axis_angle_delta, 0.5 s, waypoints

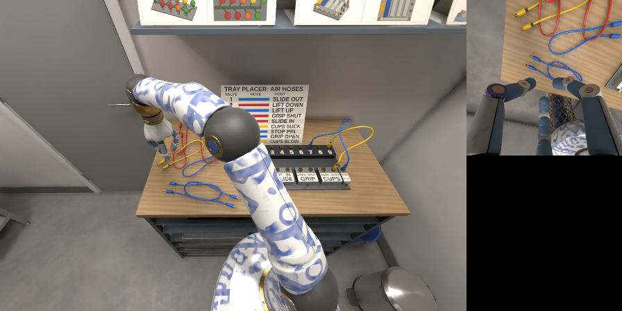R 471 393 216, 0 0 -100, -22 -98 0, 31, tips 0 -23 147, 20 12 146, -20 12 147. Base. Head 0 50. Camera 17 151 734, 64 0 -77, 0 -100 0

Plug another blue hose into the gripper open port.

position: -4.0 1.9 -14.8; rotation: 0.97 -0.13 -0.22 2.2; index: 0.0 0.0 0.0; middle: 0.0 0.0 0.0
base: 0.0 0.0 0.0
